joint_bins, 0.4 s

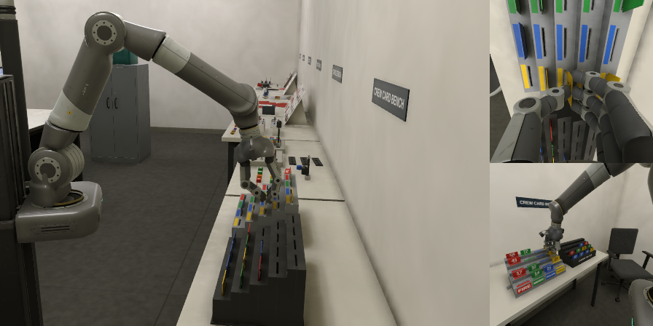R joints 14 18 6 104 -20 49 3, 637 -107 149, 26 -9 -96, 90 -33 27, 0, tips 0 -12 175, 30 9 178, 0 9 177, -30 9 177. Torso joints 655. Base. Camera 248 -1273 567, 26 93 -26, 97 -26 2

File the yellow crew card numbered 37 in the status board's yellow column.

115 118 117 165 119 59 175 0 128 128 128 128 128 128 128 128 128 128 128 128 128 128 128 128
